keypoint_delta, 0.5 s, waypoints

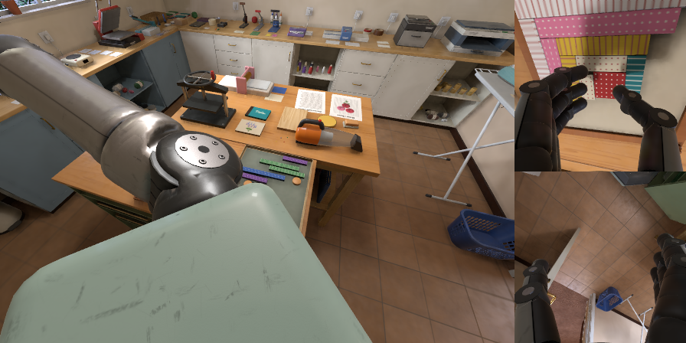R 462 284 -247, 0 100 0, -44 0 90, 126, tips 0 -75 145, 23 74 147, 0 74 147, -23 74 147. L -374 654 493, 16 98 -6, -92 17 36, 31, tips 0 25 145, 23 -23 147, 0 -24 147, -23 -24 147. Base. Head 64 52. Camera 728, 0 79 62, 100 0 0

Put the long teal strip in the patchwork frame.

R501501499500499500500499500 L701494433500499511458506471t500499500i500501500m500500500r500500500 B500500500 E500500
